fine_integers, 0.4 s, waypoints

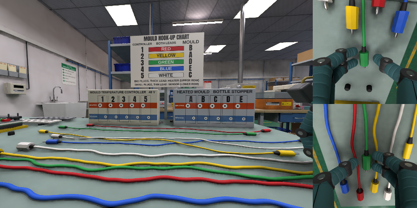R 346 -275 22, 0 -5 -100, 100 0 0, 23, tips 0 -21 146, 12 20 147, -12 20 147. L 357 438 21, 0 5 -100, -100 -1 0, 27, tips 0 23 145, 12 -21 147, -12 -20 147. Base. Camera 182 6 126, 100 6 -5, 6 -100 0
34613,-27520,2217,21996,21901,-580,2335,0,-2051,14564,1152,2028,14685,-1151,1960,14660,35745,43809,2106,-21985,21872,548,2672,0,2331,14545,1151,-2085,14722,-1151,-2018,14686,0,0,0

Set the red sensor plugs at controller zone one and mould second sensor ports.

34562,-27517,3042,21996,21900,-580,2476,0,-2071,14560,1151,1970,14677,-1151,1982,14666,35746,43810,2904,-21984,21873,550,2713,0,2234,14544,1152,-2116,14623,-1151,-2156,14685,-4,1,0
